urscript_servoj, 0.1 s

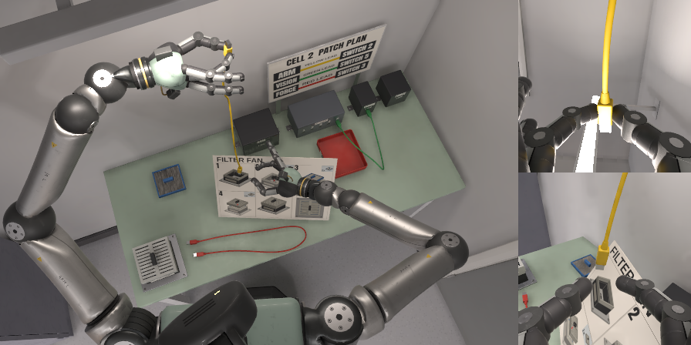R joints 73 66 -100 119 -1 7 148, 539 -76 317, 42 86 -29, 91 -39 17, 23, tips 0 -22 144, 23 102 129, 0 19 146, -23 100 131. L joints 123 35 -76 78 -31 34 20, 597 -32 896, 27 -96 -9, 96 27 0, 9, tips 0 15 145, 23 -76 146, 0 -12 146, -23 -77 146. Torso joints 870. Base. Camera 86 -92 1620, 33 1 -94, -6 -100 -3
servoj([1.2675, 1.1585, -1.7388, 2.0848, -0.0165, 0.1197, 2.5873]) # right
rq_move(209) # right
set_thumb([0.000, -0.022, 0.144]) # right
set_index([0.023, 0.102, 0.129]) # right
set_middle([0.000, 0.019, 0.146]) # right
set_ring([-0.023, 0.100, 0.131]) # right
servoj([2.1482, 0.6084, -1.3339, 1.3689, -0.5379, 0.5875, 0.3480]) # left
rq_move(236) # left
set_thumb([0.000, 0.015, 0.145]) # left
set_index([0.023, -0.076, 0.146]) # left
set_middle([0.000, -0.012, 0.146]) # left
set_ring([-0.023, -0.077, 0.146]) # left
set_torso([0.870])
set_base([0.000, 0.000, 0.0000])

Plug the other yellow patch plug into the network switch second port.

servoj([1.2665, 1.1223, -1.7316, 2.0698, -0.0278, 0.0963, 2.5954]) # right
rq_move(206) # right
set_thumb([0.000, -0.022, 0.146]) # right
set_index([0.023, 0.103, 0.129]) # right
set_middle([0.000, 0.020, 0.147]) # right
set_ring([-0.023, 0.103, 0.129]) # right
servoj([2.1492, 0.6094, -1.3325, 1.3725, -0.5383, 0.5858, 0.3497]) # left
rq_move(255) # left
set_thumb([0.000, 0.005, 0.140]) # left
set_index([0.023, -0.077, 0.146]) # left
set_middle([0.000, 0.004, 0.138]) # left
set_base([0.000, 0.000, 0.0001])
